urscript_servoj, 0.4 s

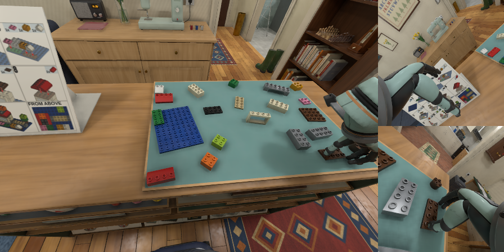R joints 114 115 -97 132 -155 145 -89, 365 -466 22, 0 0 -100, -37 -93 0, 45, tips 14 11 105, 17 70 105, 3 68 105. L joints 131 84 -55 95 145 -135 94, 503 276 333, 0 0 -100, -100 0 0, 81, tips 13 10 103, 18 -89 104, 3 -90 105. Torso joints 106. Base. Head -9 32. Camera 250 -14 346, 63 -13 -77, -14 -99 5
servoj([1.9867, 2.0113, -1.6943, 2.3034, -2.7081, 2.5232, -1.5531]) # right
rq_move(112) # right
set_thumb([0.014, 0.011, 0.105]) # right
set_index([0.017, 0.070, 0.105]) # right
set_middle([0.003, 0.068, 0.105]) # right
servoj([2.2894, 1.4668, -0.9583, 1.6662, 2.5294, -2.3606, 1.6355]) # left
rq_move(0) # left
set_thumb([0.013, 0.010, 0.103]) # left
set_index([0.018, -0.089, 0.104]) # left
set_middle([0.003, -0.090, 0.105]) # left
set_torso([0.106])
set_base([0.000, 0.000, 0.0000])
set_head([-0.1490, 0.5511])

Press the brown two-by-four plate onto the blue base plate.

servoj([1.9863, 1.9705, -1.6774, 2.3454, -2.6907, 2.5610, -1.4970]) # right
rq_move(110) # right
set_thumb([0.012, 0.010, 0.104]) # right
set_index([0.017, 0.068, 0.105]) # right
servoj([2.2898, 1.4661, -0.9585, 1.6654, 2.5294, -2.3610, 1.6356]) # left
set_base([0.000, 0.000, 0.0004])
